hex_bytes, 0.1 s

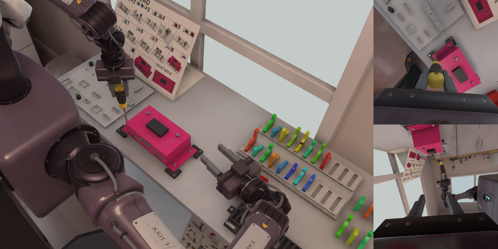R 69 801 553, -62 6 78, -78 -4 -62, 50. L -214 840 820, 0 100 0, 100 0 7, 31. Base. Camera 1038, 0 77 63, 100 0 0

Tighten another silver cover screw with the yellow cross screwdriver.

8008008008008008008B07F88048047FF80253CFFC800800800
